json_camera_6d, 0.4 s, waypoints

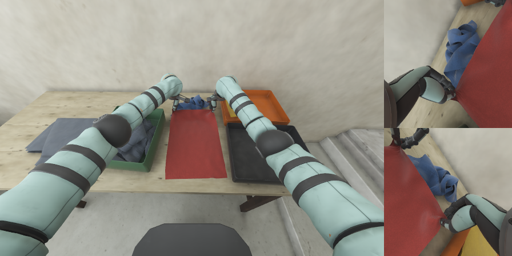R 114 -99 709, 3 75 66, -24 -63 74, 0, tips 12 34 103, 17 46 104, 3 47 104. L -95 -107 710, -21 73 65, -13 64 -75, 0, tips 13 -34 104, 17 -44 105, 3 -44 104. Base. Head 0 40. Camera 1327, 0 -64 -77
{"right": {"position": [0.114, -0.099, 0.709], "rotation": [-0.969, 0.186, -0.163, -0.245, -0.630, 0.737], "gripper": 0.000, "thumb": [0.012, 0.034, 0.103], "index": [0.017, 0.046, 0.104], "middle": [0.003, 0.047, 0.104]}, "left": {"position": [-0.095, -0.107, 0.710], "rotation": [0.970, 0.241, 0.038, -0.130, 0.643, -0.755], "gripper": 0.000, "thumb": [0.013, -0.034, 0.104], "index": [0.017, -0.044, 0.105], "middle": [0.003, -0.044, 0.104]}, "base": [0.000, 0.000, 0.000], "head": [0.000, 0.699]}

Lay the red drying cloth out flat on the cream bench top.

{"right": {"position": [0.114, -0.101, 0.712], "rotation": [-0.972, 0.180, -0.153, -0.233, -0.620, 0.750], "gripper": 0.000, "thumb": [0.013, 0.039, 0.101], "index": [0.017, 0.042, 0.102], "middle": [0.003, 0.046, 0.104]}, "left": {"position": [-0.094, -0.107, 0.714], "rotation": [0.970, 0.240, 0.044, -0.124, 0.638, -0.760], "gripper": 0.000, "thumb": [0.014, -0.042, 0.101], "index": [0.017, -0.038, 0.103], "middle": [0.004, -0.043, 0.103]}, "base": [0.000, 0.000, 0.000], "head": [-0.001, 0.699]}
